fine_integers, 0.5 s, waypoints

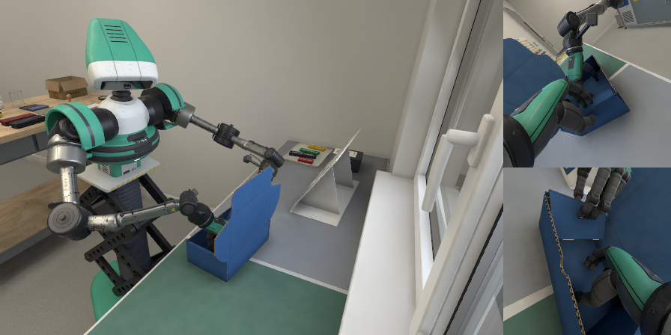R 557 -101 17, 1 0 -100, 75 66 1, 54, tips 14 10 124, 23 81 125, 6 78 125, -10 41 59, -22 40 54. L 569 35 79, 0 -24 -97, 7 97 -24, 22, tips 15 -29 124, 24 -66 126, 6 -65 125, -10 -40 66, -21 -39 59. Base. Camera 1005 -782 710, -42 80 -44, 88 48 3
55720,-10106,1655,12963,28515,22,5415,1383,1041,12354,2319,8070,12463,645,7844,12455,-1014,4135,5949,-2185,4044,5401,56870,3546,7908,1031,31117,-3823,2194,1497,-2856,12404,2419,-6575,12596,605,-6524,12478,-999,-3980,6634,-2112,-3868,5949,0,0,0

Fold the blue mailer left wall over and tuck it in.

55561,-10323,-293,12957,28577,-29,3928,1483,1882,12367,2320,7833,12471,644,7809,12551,-1053,4169,5946,-2149,4042,5390,57140,3601,7243,1077,31173,-3588,492,1593,-3527,12308,2321,-6016,12500,606,-6230,12417,-1000,-3980,6334,-2012,-3868,5649,1,3,1
